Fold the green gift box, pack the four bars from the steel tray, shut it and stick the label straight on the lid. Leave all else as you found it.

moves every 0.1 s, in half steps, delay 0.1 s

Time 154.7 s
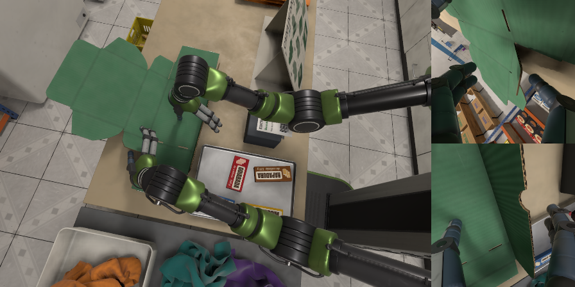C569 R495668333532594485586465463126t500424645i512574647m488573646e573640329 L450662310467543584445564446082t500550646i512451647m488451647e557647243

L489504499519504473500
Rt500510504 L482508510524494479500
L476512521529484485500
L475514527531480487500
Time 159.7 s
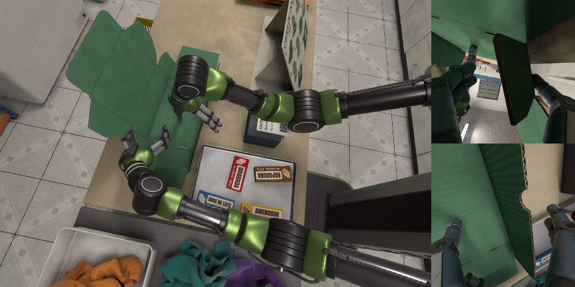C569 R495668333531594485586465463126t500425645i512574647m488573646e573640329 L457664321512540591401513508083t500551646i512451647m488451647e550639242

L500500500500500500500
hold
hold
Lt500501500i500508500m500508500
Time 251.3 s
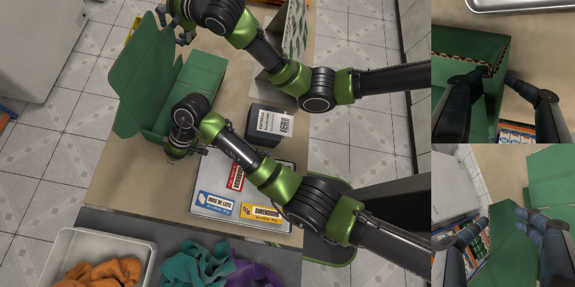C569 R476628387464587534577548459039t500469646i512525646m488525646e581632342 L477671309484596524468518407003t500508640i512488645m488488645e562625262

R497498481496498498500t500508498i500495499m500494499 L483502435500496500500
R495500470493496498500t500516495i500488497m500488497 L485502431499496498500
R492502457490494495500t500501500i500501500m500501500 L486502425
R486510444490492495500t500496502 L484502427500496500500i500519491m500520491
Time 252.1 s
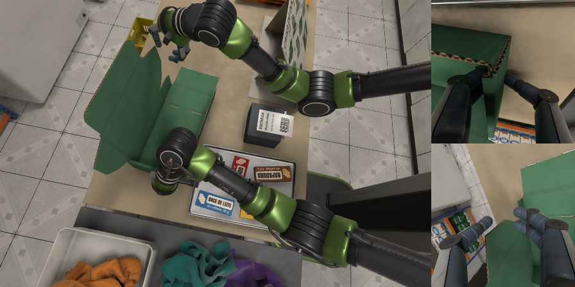C569 R471632372466591523582541461033t500475646i512524646m488524646e579630338 L471672286483596523472518406003t500508640i512488645m488487645e561632251

R479540433490488495500 L484502429500496500500
R479552439490490495500 L484502429498494501500
R478562447493492495500 L484502432
R476568454495492497500 L486502438500496500500
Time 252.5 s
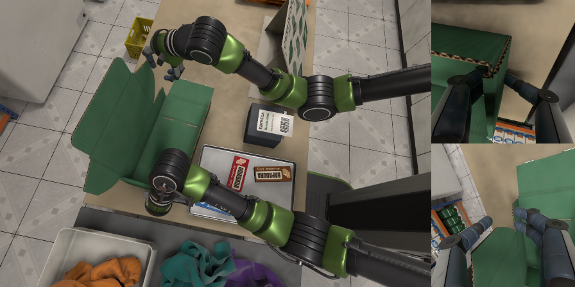C569 R467640360468593516586536464033t500474646i512524646m488524646e578630334 L468672273482596523474518405003t500508640i512488645m488487645e560634245

R475568458496492498500 L486502444500496500500
R475564458496494498500 L489500451
R477558461496494498500 L490500455
R482548470 L491500463499496498500
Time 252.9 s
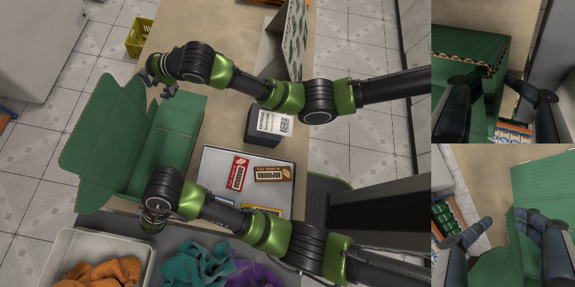C569 R462653352469594513588533467033t500474646i512524646m488524646e578630332 L466672264482596523476518405003t500508640i512488645m488487645e560635240

R488538476497496500500 L494500468
R494522487 L497500481
L499500490
R502500499
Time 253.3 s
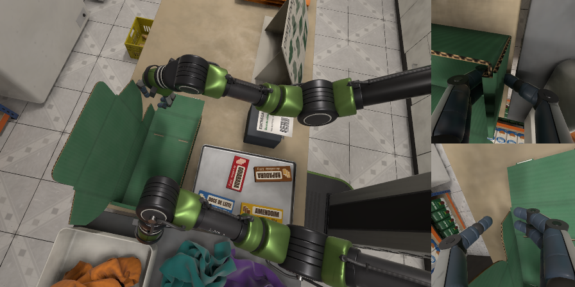C569 R460659348470595511589532468033t500474646i512524646m488524646e577629330 L464672259482596522477518404003t500508640i512488645m488487645e559635238

hold
hold
R502512496 L502506499498500501500
R502524493 L502512499
R502534490 L502518499496500501500t500483492m500521490
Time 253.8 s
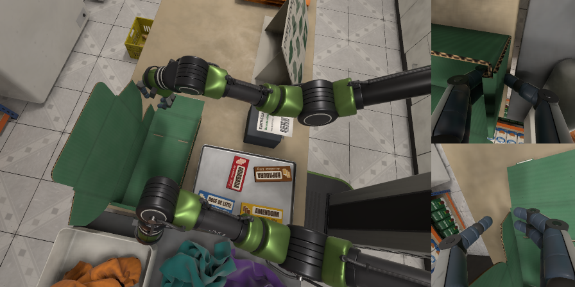C569 R460660348470595510589532468033t500474646i512524646m488524646e577629330 L464672259482596522477517404003t500507640i512488645m488487645e559635238

R499534490 L500524497496500501500
R496532474 L502530499496500501500
R493528458 L502536499t500482491m500520491
R494518463 L502536499496500498500
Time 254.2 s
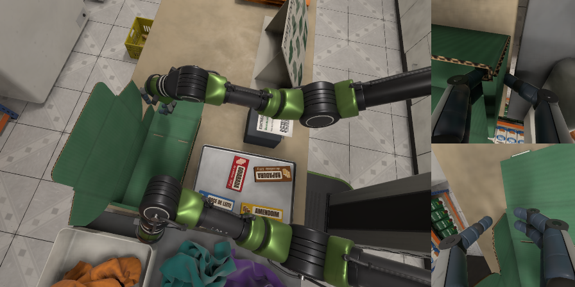C569 R460666345469595510589532468033t500474646i512524646m488524646e578630329 L464672259480596520477515404003t500507640i512488644m488487645e559635238

hold
R496504495
hold
hold
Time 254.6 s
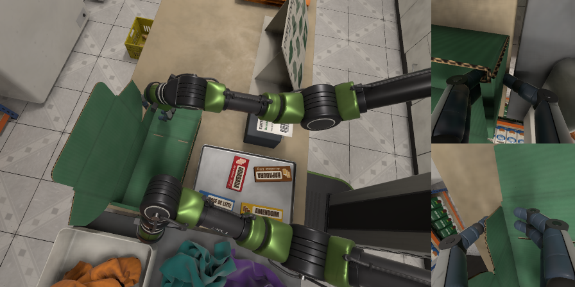C569 R459668341469595511589532468033t500474646i512524646m488524646e577630327 L464672259479596519477514404002t500506639i512487644m488486645e559635238

hold
hold
R497502500
R496502501
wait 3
R509502495
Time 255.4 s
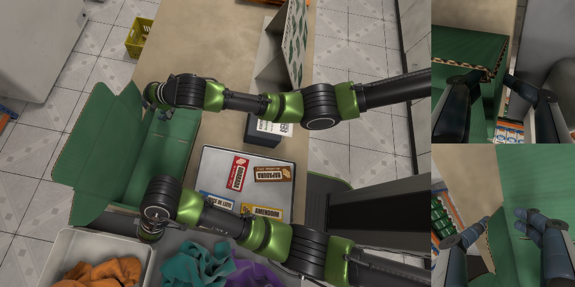C569 R459668342469595511589532468033t500474646i512524646m488524646e577629327 L464672259479596519477514404002t500506639i512487645m488486645e559635238

R521500490
R531500484
R535500480
R536500477
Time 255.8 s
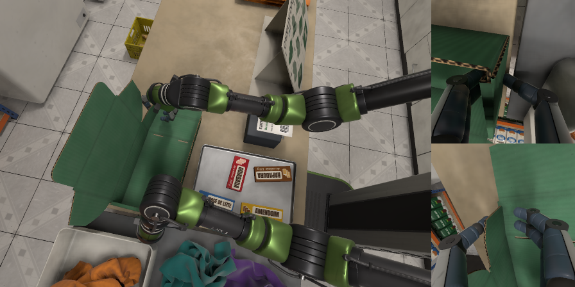C569 R462668340469595510589533468033t500474646i512524646m488524646e580633326 L464672259479596519477514404002t500506639i512487645m488486645e559635238

R535500473
R531500468
R527500464
R521500460
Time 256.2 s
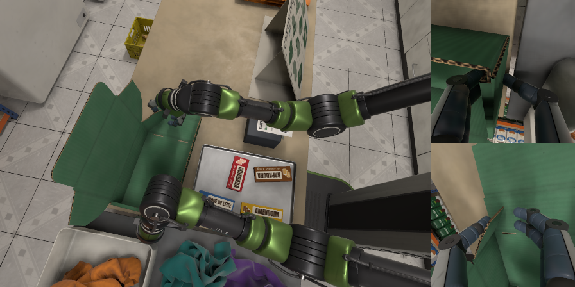C569 R469667336469595511589533468034t500473646i512524646m488524646e585638324 L464672259479596519477514404002t500506639i512487645m488486645e559635238

R519500457
R513500457t500501499
R508502454
R501502452t500502499
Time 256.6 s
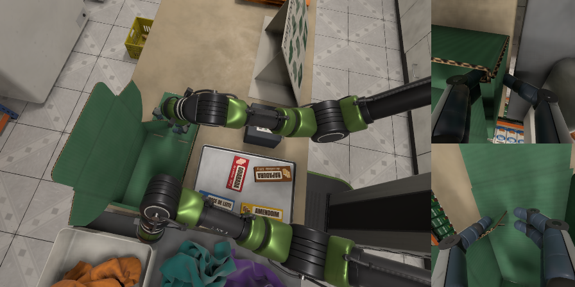C569 R472667329469595511589533468034t500473646i512524646m488524646e588641321 L464672259479596519477514404002t500506639i512487645m488486645e559635238

R495502454
R489502457
R486502462t500501500
R483502465
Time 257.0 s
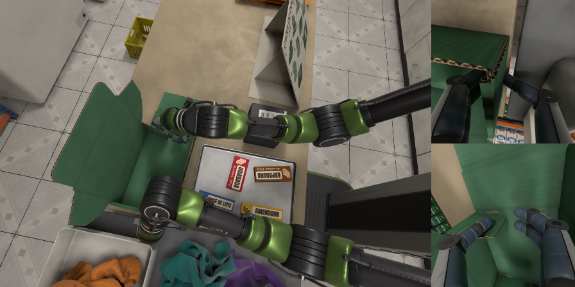C569 R472667321469595511589532468033t500474645i512524646m488524646e588640318 L464672259479596519477514404002t500506639i512487645m488486645e559635238

R481502466
R478502471
R476500476
R477500480t500499501
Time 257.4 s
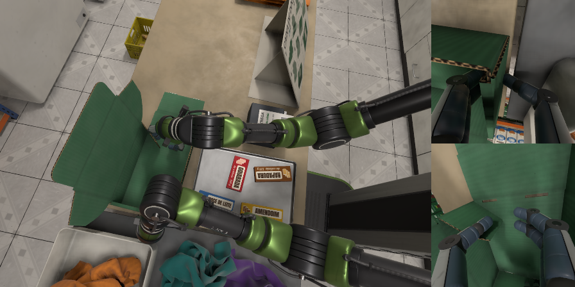C569 R469667315469595511589532468032t500475645i512524646m488524646e585638315 L464672259479596519477514404002t500506639i512487645m488486645e559635238

R480500483
hold
R493502495
R496500498t500499500
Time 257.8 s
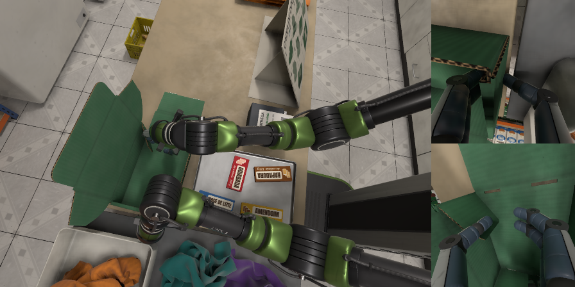C569 R466667312469595511589532468033t500474646i512524646m488524646e582634314 L464672259479596519477514404002t500506639i512487645m488486645e559635238

hold
hold
hold
L503538500
L503544500495500497500
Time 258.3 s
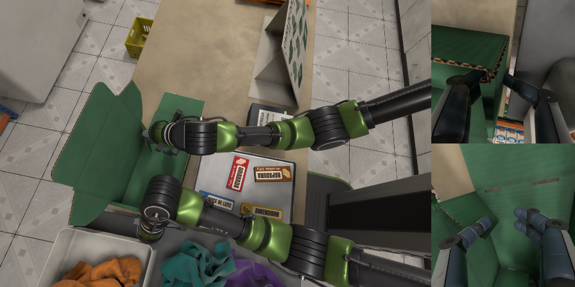C569 R466667312469595511589532468033t500474646i512524646m488524646e582634314 L464672259479596519477514404002t500506639i512487645m488486645e559635238

L503550500493500498500
L503554503492498499500
L503558503492498499500
L503554503492500497500
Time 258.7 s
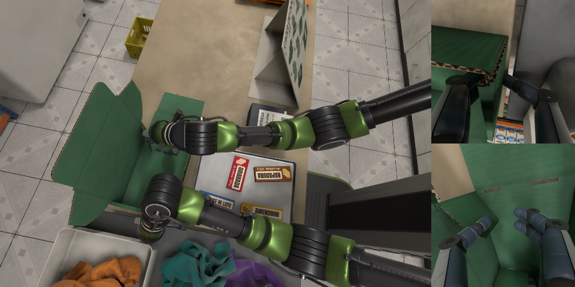C569 R466667312469595511589533468033t500474646i512524646m488524646e582634314 L464674258478596517477512403002t500505638i512486645m488486645e559635239

L504552502492500497500
L504554502492500497500
L504556502
L504556502495500497500
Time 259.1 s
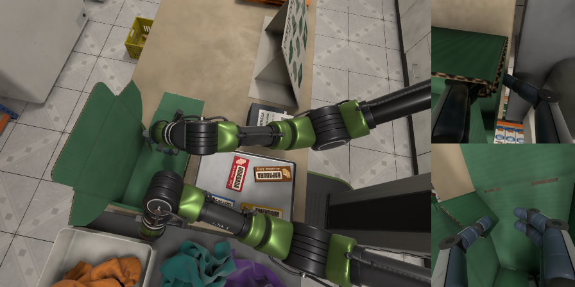C569 R466667312469595511589533468033t500474646i512524646m488524646e582634314 L464674259478596514477509403002t500505638i512486644m488486645e559635240

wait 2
L504550502
L504544502
L504538502
L504532502
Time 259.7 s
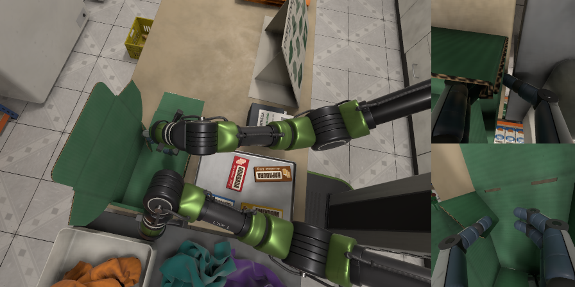C569 R466667312469595511589533468033t500474646i512524646m488524646e582634314 L464675259478596514477508403002t500505638i512486644m488486645e559635240

hold
L504532502
hold
hold
hold
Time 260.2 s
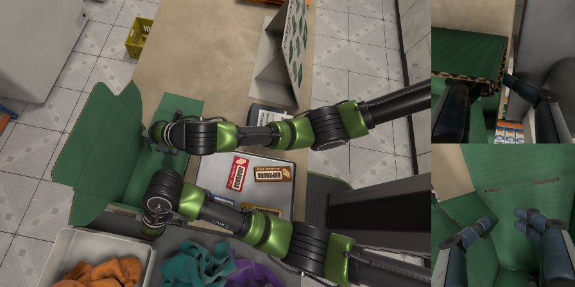C569 R466667312469595511589532468033t500474646i512524646m488524646e582634314 L464674259478597513477508403003t500506639i512486644m488486645e559635240

R497504500
Rt500500499e501488502 Le506492500
Re503480500 L504534502e506482500
R500504500e504470502 Le507472499
Re506466500 Le507468499
Re504460502 Le506462500
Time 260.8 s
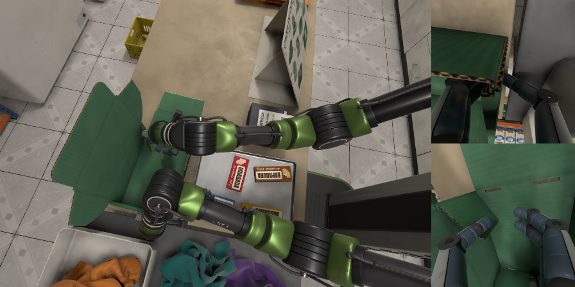C569 R466667312469595511589532468033t500474645i512524646m488524646e582631314 L464674259478597513477508403003t500506639i512486644m488486645e560632240

Rt500500501e503456500 Le506458500
Re503454500 Le503454500
Re501452502 Le501452502
Re500452500 Le501452502
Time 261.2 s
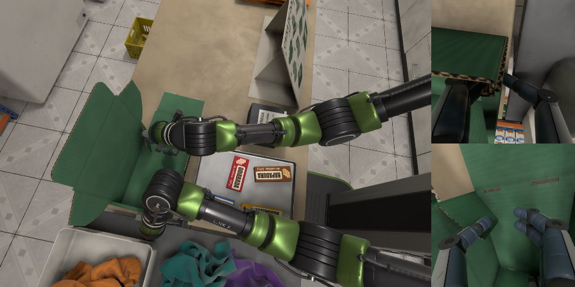C569 R466667312469595511589532468033t500474645i512524646m488524646e583624314 L464674259478597513477508403003t500506639i512486644m488486645e561625240

R497502500t500499500e500454500 Le500454503
Re498458501 Le497458503
R497500500e497464500 L504532499e497464503
Re498472501 Le497470503
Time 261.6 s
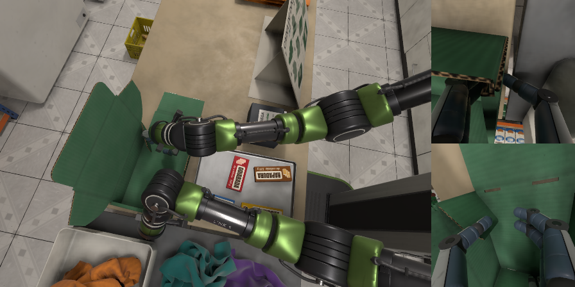C569 R466667312469595511589532468033t500474645i512524646m488524646e583615314 L464674259478597513477508403003t500506639i512486644m488486645e561616240

hold
hold
hold
R515500514t500496500i500504500m500504500
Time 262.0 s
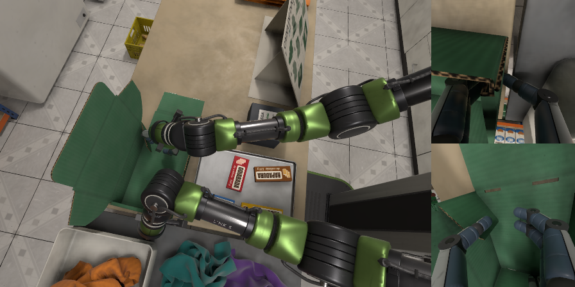C569 R466667312469595511589532468033t500474645i512524646m488524646e582612314 L464674259478597513477508403003t500506639i512486644m488486645e560613240

R530498529t500486500i500512500m500512500
R538494547t500483500i500513500m500513500
R531488558t500485499i500509500m500509500 L504532502
R520484562t500491499
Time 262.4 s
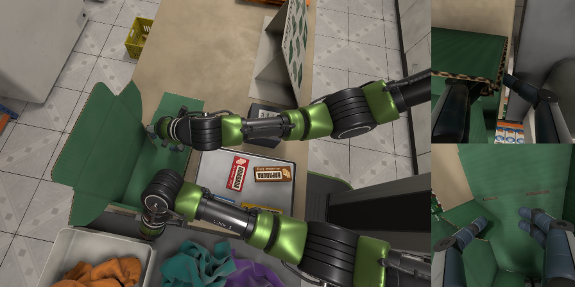C569 R470667316469595510589533468054t500463646i512533646m488533646e588617316 L464674259478597513477508403003t500506639i512486644m488486645e560613240

R511482559t500501500
R514472544499506498500t500505500
R522460529499512496500
R530452514498516494500t500503500
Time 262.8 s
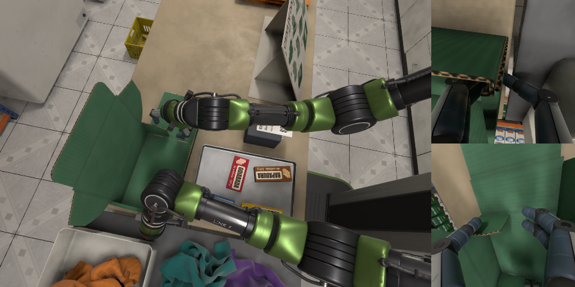C569 R473663326469595510589532467062t500458645i512537646m488537646e591620320 L464674259478597513477508403003t500506639i512486644m488486645e560613240

R532452507498518494500
R533460498495524491500
R532472491492532488500
R529480488488538486500
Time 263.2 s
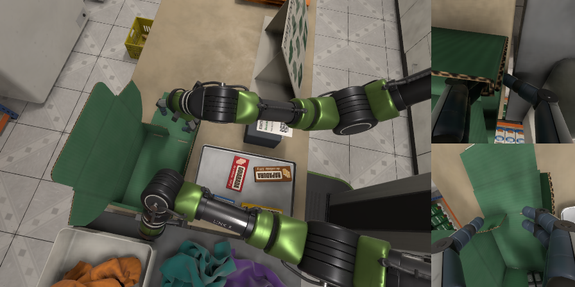C569 R479654328474596512586529457059t500461645i512537646m488537646e593622320 L464674259478597513477508403003t500506639i512486644m488486645e560613240

R528484486487540485500
R529488488487540485500
R531490489487540485500
R529490491487540485500
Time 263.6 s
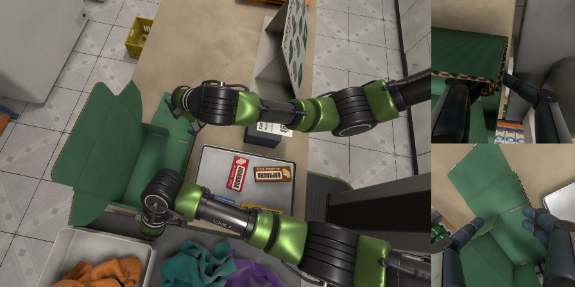C569 R485651326484598509574518436059t500461645i512537646m488537646e590619318 L464674259478597513477508403003t500506639i512486644m488486645e560613240

R529488494487540485500
R527486495487540485500
R524488495486538483500
R519494497483536486500
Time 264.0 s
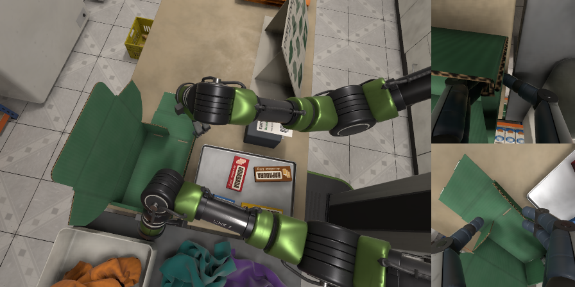C569 R491649324494600503557506418059t500461645i512537646m488537646e587616317 L464674259478597513477508403003t500506639i512486644m488486645e560613240

R513496497478534490500
R510500496475532495500
R507498496473532497500
R507498499473532497500
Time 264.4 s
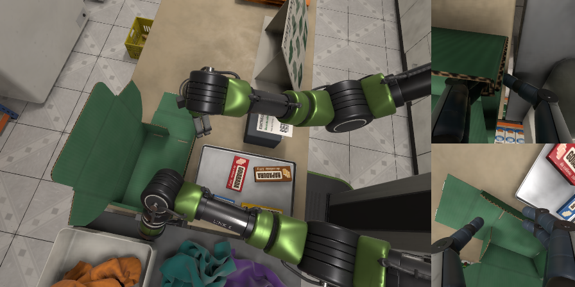C569 R494648323500600491538492408059t500461645i512537646m488537646e583613319 L464674259478597513477508403003t500506639i512486644m488486645e560613240

R509498498474532494500
R508500501474532494500
R510500502473532497500
R508500503473532497500
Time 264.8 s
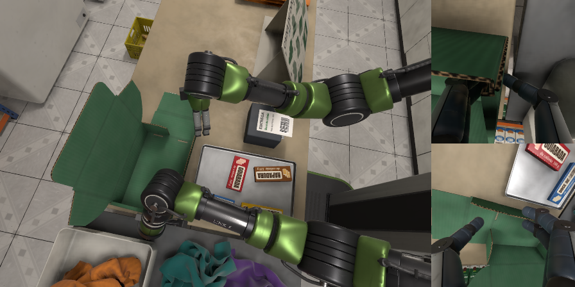C569 R496647323499597475518475405059t500461645i512537646m488537646e582613323 L464674259478597513477508403003t500506639i512486644m488486645e560613240

R511498504473532497500
R508500503472532495500
R510500505472532495500
R510500505473532497500
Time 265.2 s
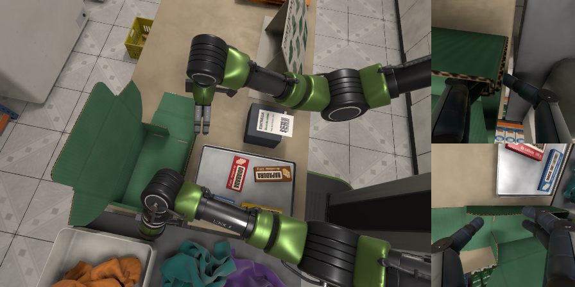C569 R498646323494591459498459409059t500461645i512537646m488537646e583614327 L464674259478597513477508403003t500506639i512486644m488486645e560613240

R510500505475532495500
R505508506476532500500
R502514506477530504500
R500520506480530507500
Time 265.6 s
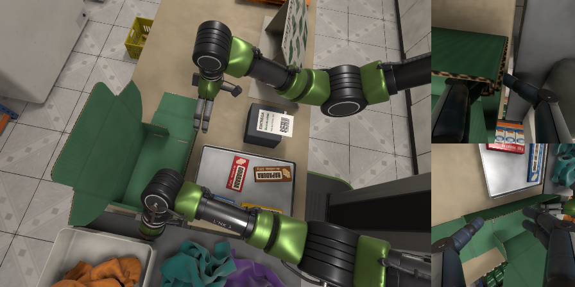C569 R500646324486584447480445419059t500461645i512537646m488537646e586616331 L464674259478597513477508403003t500506639i512486644m488486645e560613240

R500522506481530509500
R500522506481530509500
R501520507481530509500
R499520508481530509500
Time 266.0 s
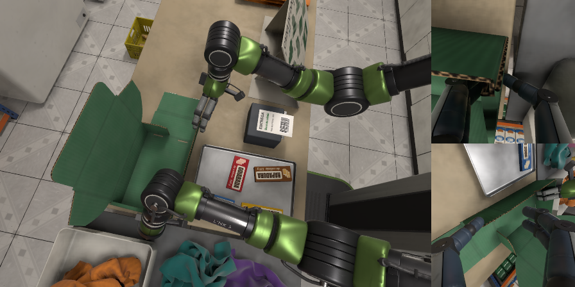C569 R500650325471576441468435431059t500461645i512537646m488537646e592620333 L464674259478597513477508403003t500506639i512486644m488486645e560613240

R499524508481530509500
R492548507485528507500
R487568503488524508500
R489558502
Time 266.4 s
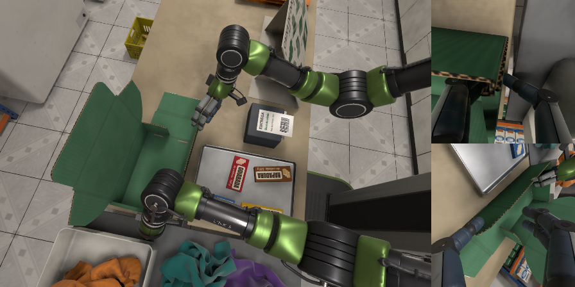C569 R499654327456567440461426446059t500461645i512537646m488537646e598625334 L464674259478597513477508403003t500506639i512486644m488486645e560613240

hold
R497508500500502500500
hold
hold
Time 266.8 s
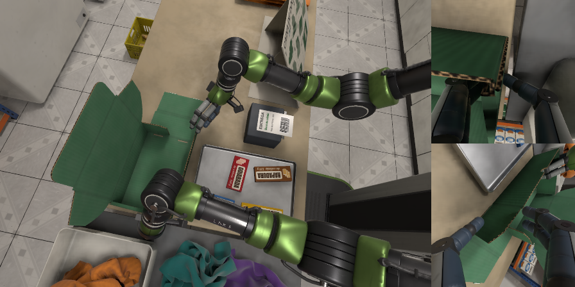C569 R498661327451564441459423450059t500461645i512537646m488537646e601627334 L464674259478597513477508403003t500506639i512486644m488486645e560613240

R483498502
R470494505500498500500
R458494507500496500500
R459498504500494500500
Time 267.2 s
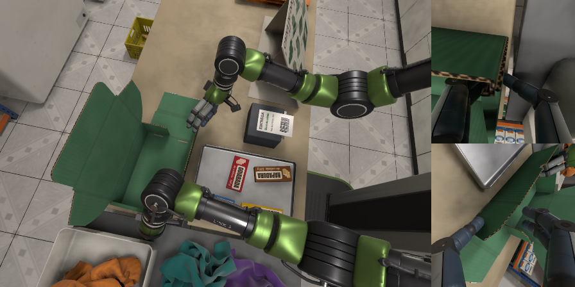C569 R495661327451564441459423450059t500461645i512537646m488537646e599625335 L464674259478597513477508403003t500506639i512486644m488486645e560613240

R457498500500492500500
R455496494500492500500
R454496490500492500500
R454496484500492500500
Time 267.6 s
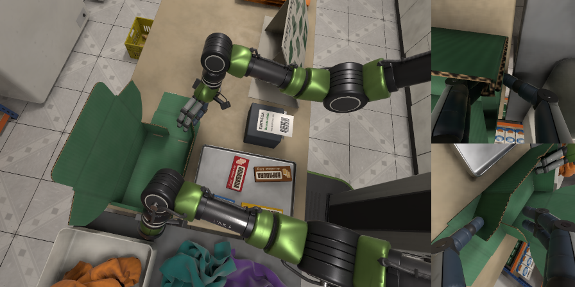C569 R488660327454564438462423449060t500460645i512537646m488537646e591619336 L464674259478597513477508403003t500506639i512486644m488486645e560613240

R456496477500492500500
R460498472501492502500t500501501
R464498465503490500500t500502501
R469498464502492499500
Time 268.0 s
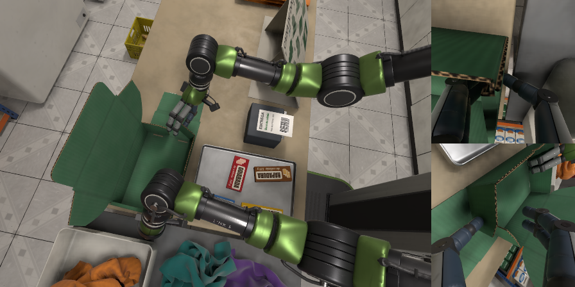C569 R480659323458564436465423447060t500460646i512537646m488537646e583612336 L464674259478597513477508403003t500506639i512486644m488486645e560613240

R474498461500492500500
R480500459500492500500
R489502459500492500500
R492502460500492500500
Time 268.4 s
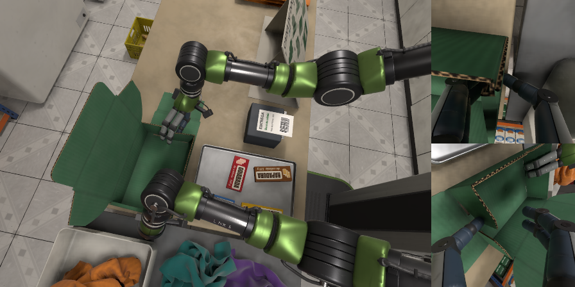C569 R476659316461564434467424444059t500461646i512537646m488537646e578607333 L464674259478597513477508403003t500506639i512486644m488486645e560613240

R499504462500492500500t500501499
R503504463500494500500
R505504466500494500500
R507504468500494500500
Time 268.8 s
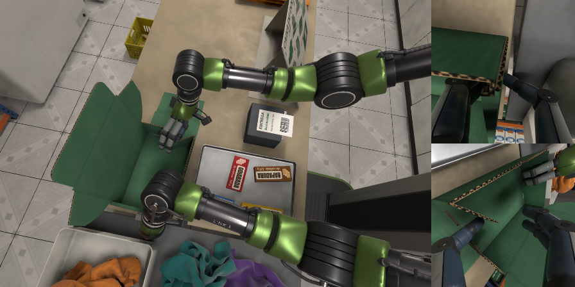C569 R476659310464564432470424443059t500461645i512537646m488537646e576606331 L464674259478597513477508403003t500506639i512486644m488486645e560613240

R508504472t500501500
R510504478500496500500
R507504486
R502502493
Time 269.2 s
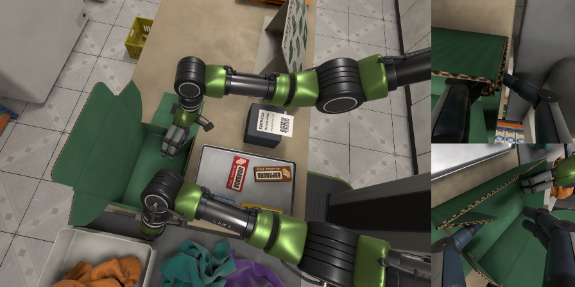C569 R478659305466565432472424442058t500462645i512537646m488537646e577607328 L464674259478597513477508403003t500506639i512486644m488486645e560613240

hold
hold
R493502514
R489502530t500500501
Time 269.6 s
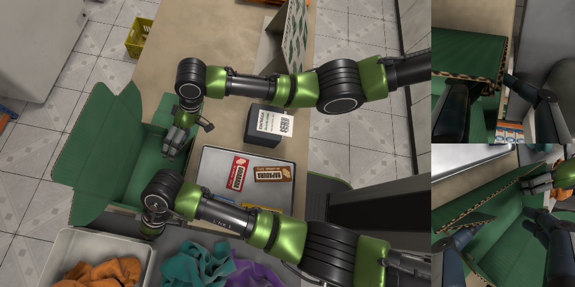C569 R478659305466564431472424442058t500462645i512537646m488537646e578608328 L464674259478597513477508403003t500506639i512486644m488486645e560613240

R490502546t500499500
R495502552t500499500
R505502554
R512498553
